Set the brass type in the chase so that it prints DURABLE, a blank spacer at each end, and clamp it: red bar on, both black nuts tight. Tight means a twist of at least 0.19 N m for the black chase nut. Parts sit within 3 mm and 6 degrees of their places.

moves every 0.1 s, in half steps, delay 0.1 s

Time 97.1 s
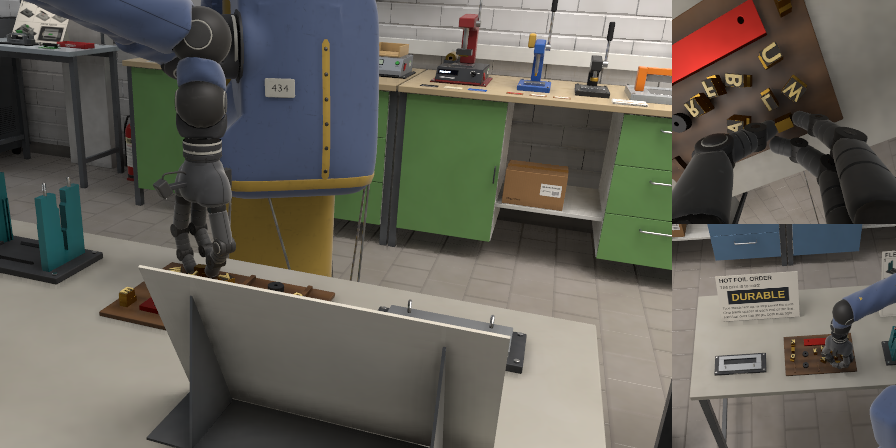C520 R450610500500600500431500572004t500480676i515520681m485493664e351483515

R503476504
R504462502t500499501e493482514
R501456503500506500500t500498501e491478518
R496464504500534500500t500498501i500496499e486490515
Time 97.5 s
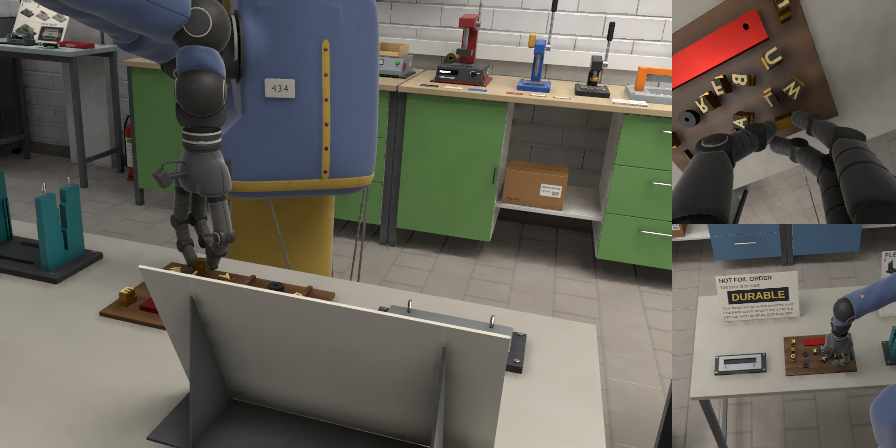C520 R450604501500600500432500573004t500479677i515518681m485493664e350479518

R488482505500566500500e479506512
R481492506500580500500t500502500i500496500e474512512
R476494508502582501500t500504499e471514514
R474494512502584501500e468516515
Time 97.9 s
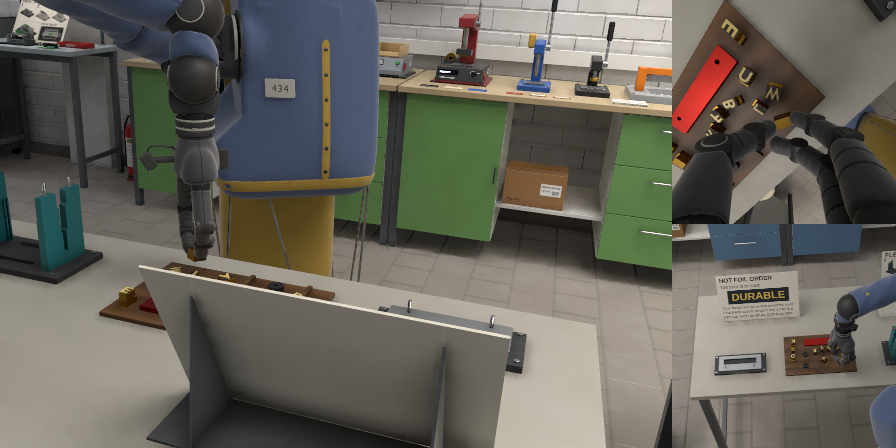C520 R445601501500600500481500598004t500479677i515517681m485493664e345480521

R474498512500582500500e468518515
R475500510500582500500e469520514
R478502509502584501500e471520513
R480506508502582501500e475520510
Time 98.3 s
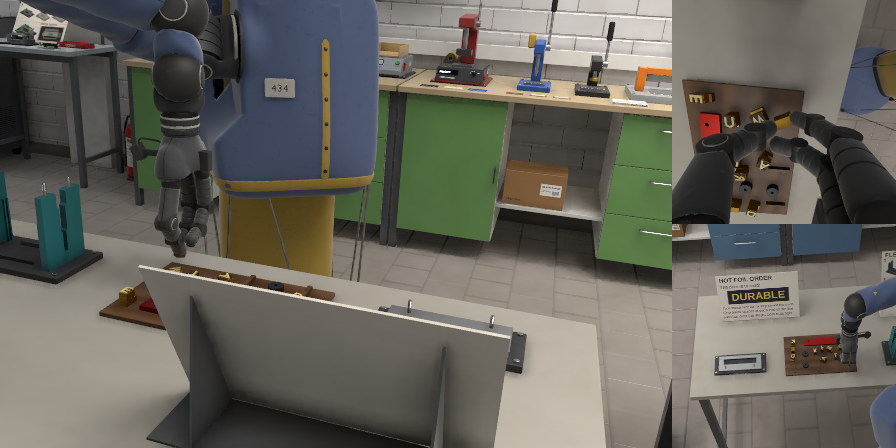C520 R440602503500600501542499591003t500479677i515517681m485493664e339483524

R485508508500576500500e478520509
R493518505499548502500
R498530504
R502528501500502500500
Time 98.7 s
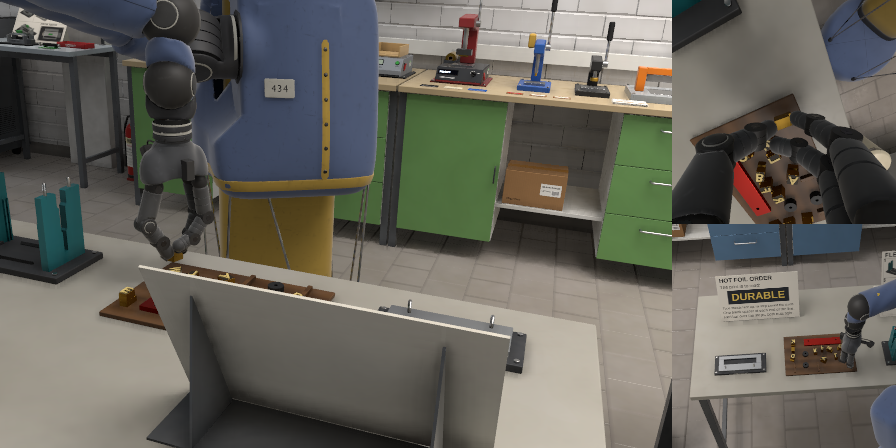C520 R438606504500600501572500569003t500479677i515517681m485493664e337486523

R502522501
R501514503
R503508504t500501499
hold
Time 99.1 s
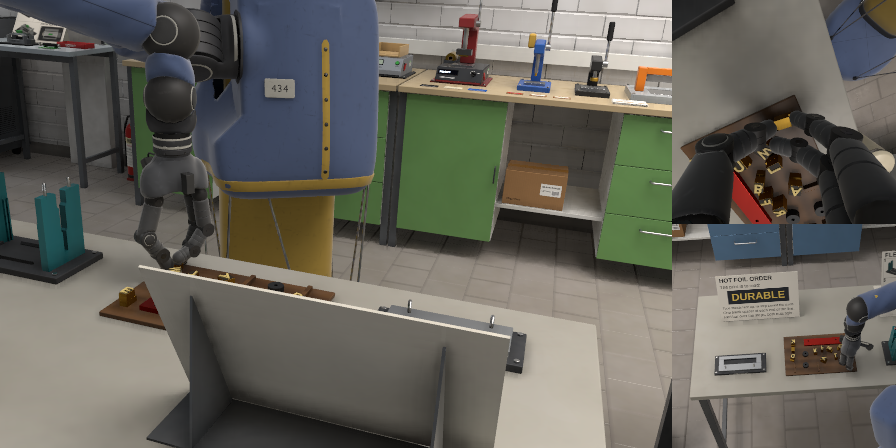C520 R438610504500600501572499569004t500478677i515516681m485493664e337489522

Rt500504498
Rt500506497
Rt500508497
Rt500500498i500504500
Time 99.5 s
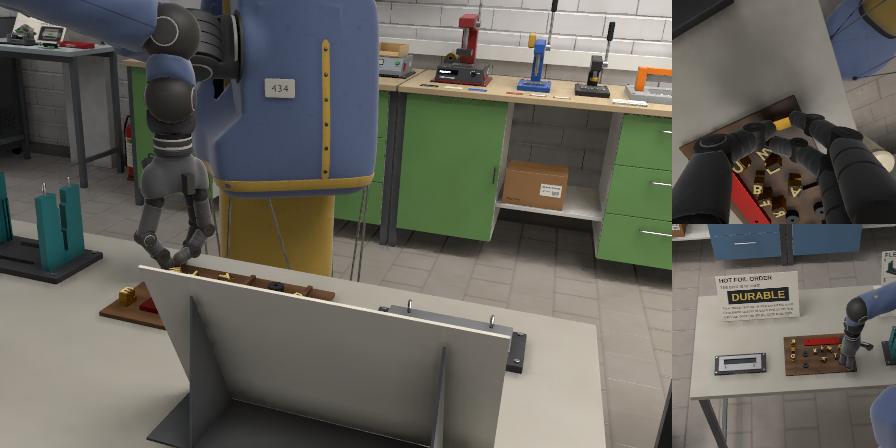C520 R438610504500600501572499569003t500479676i515516681m485493664e337489522

R501504503t500495499
Rt500494500
Rt500492502i500504500
Rt500496502i500505500
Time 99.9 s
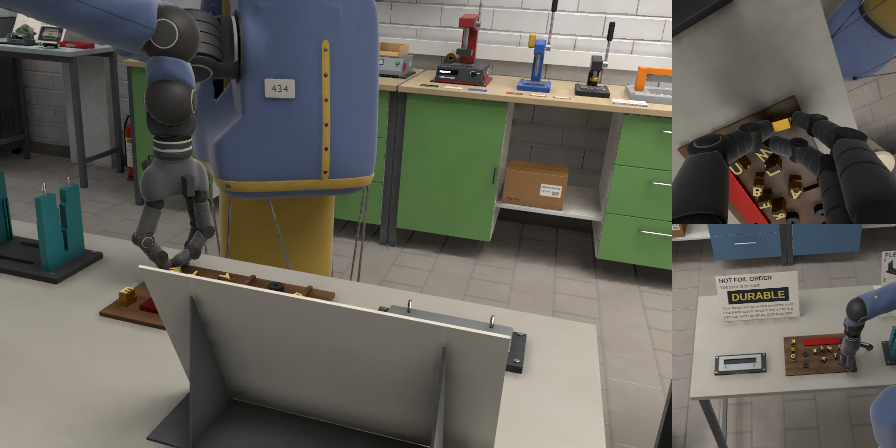C520 R438611504500600501572499569011t500473676i515519680m485493664e337489522

Rt500500501i500505500
Rt500503500i500505501
hold
R501498503i500499501
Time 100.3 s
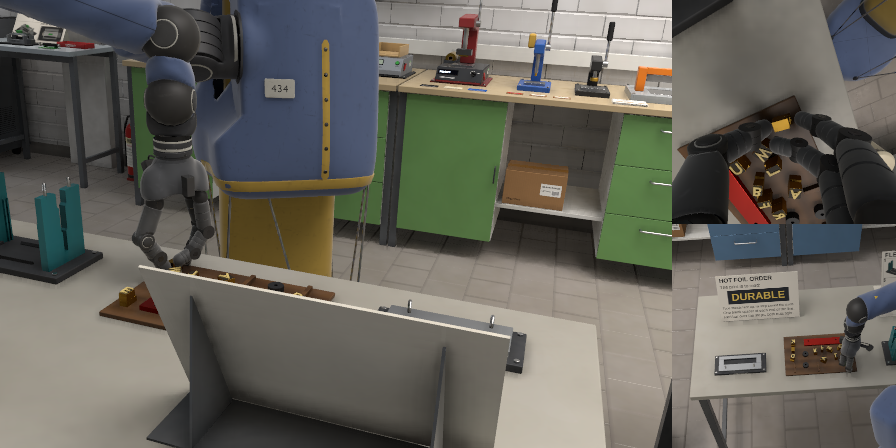C520 R438610504500600501572499570012t500474677i515523680m485493664e337489522

Ri500496501
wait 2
Ri500496500
R501498503i500496499
R501486503
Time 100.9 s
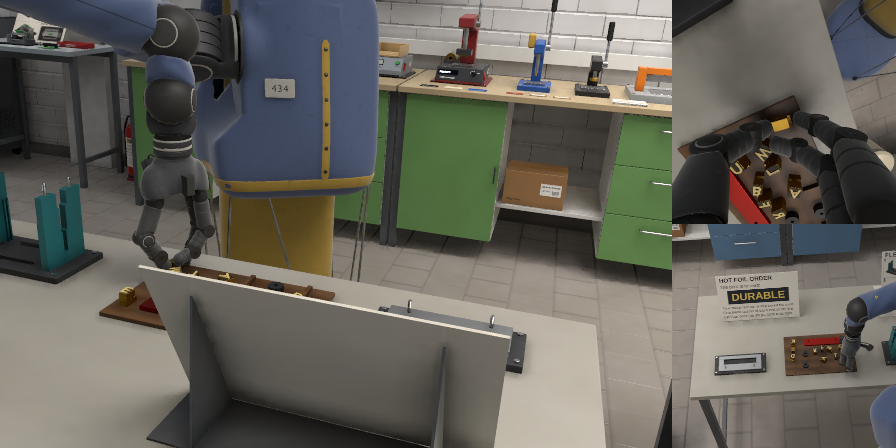C520 R438610504500600501572499569010t500474677i515520681m485493664e337489522

R501472503i500500499e495488511
R501454503i500504500e494478517
R503446504500494500500i500504500
R503464504500462500500i500504499
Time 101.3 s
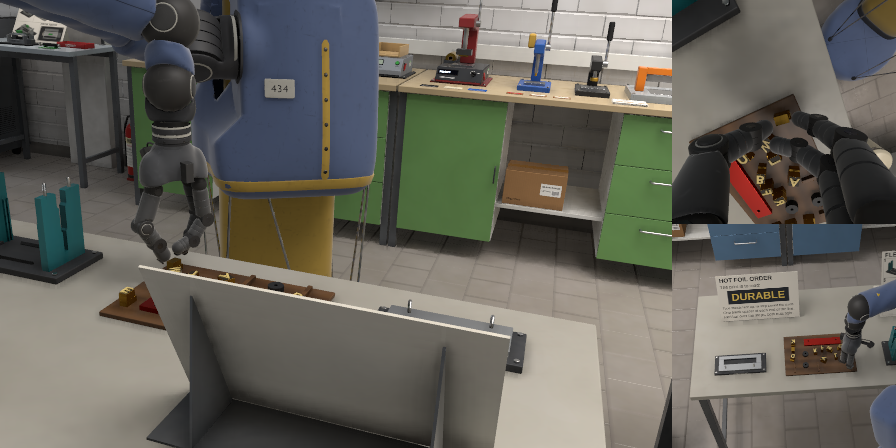C520 R438602504500600501571499571011t500474677i515521680m485493664e336485525

R503490504499428502500i500504499e499496502
R502502505499412502500e502496501
R503502508499408502500i500502499
R503500508500408500500e497502501
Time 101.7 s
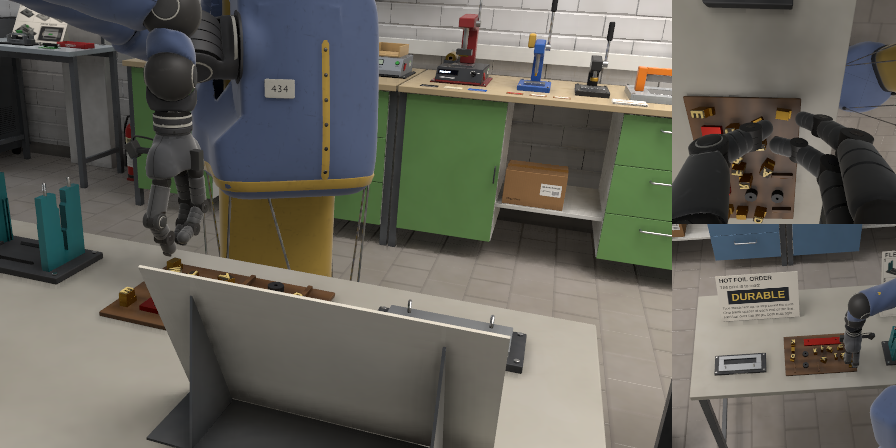C520 R438602505500600500518500598013t500474677i515525679m485493664e337483525

R501500507500408500500i500500499
R502502505500408500500e497502501
R504502506500414500500
R503500504498446499500
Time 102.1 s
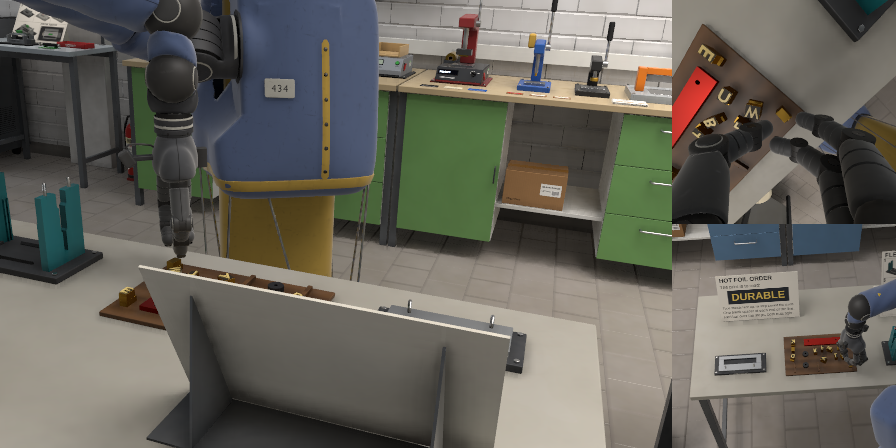C520 R438602506500600501452499588012t500474677i515524678m485493664e337483525

R501498503498482499500
hold
hold
Rt500506500i500498500m500503503
hold
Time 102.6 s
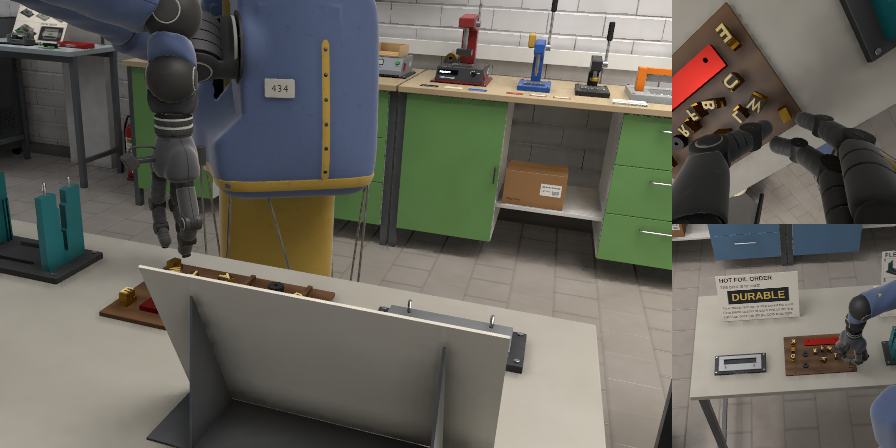C520 R438602506500600500445500583012t500474677i515524678m485493664e337483525

hold
hold
hold
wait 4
R501504503
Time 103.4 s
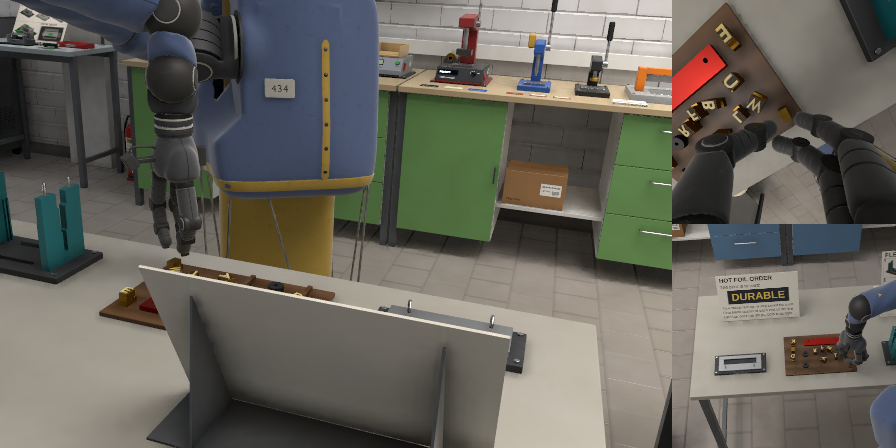C520 R438602506500600500445500583007t500480677i515523678m485496667e337483525

R501512503499498502500
R501522503
R501530503500500500500e499516493
R501530503
